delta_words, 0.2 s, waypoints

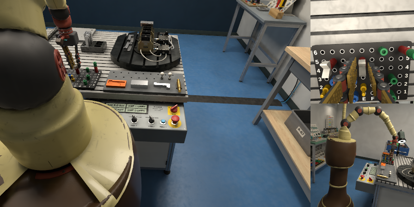R -422 530 884, 0 100 0, 100 0 -3, 23. Base. Camera 1505, 3 67 74, 100 -4 0

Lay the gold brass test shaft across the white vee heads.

R right 1 up 13 away 1 open 9 B500500500
